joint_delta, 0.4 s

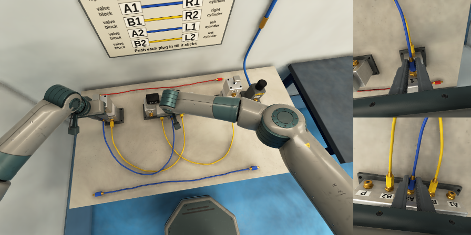R joints 81 -4 -101 59 -104 72 -112, 716 110 50, 20 0 -98, 0 100 0, 17. L joints 89 53 -96 84 84 -72 33, 716 420 143, 20 0 -98, -1 100 0, 17. Torso joints 801. Base. Camera 386 121 797, 39 -4 -92, -14 -99 -1

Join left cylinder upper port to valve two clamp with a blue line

R501501500502504505499515 L501501499504497497503515 B500500500
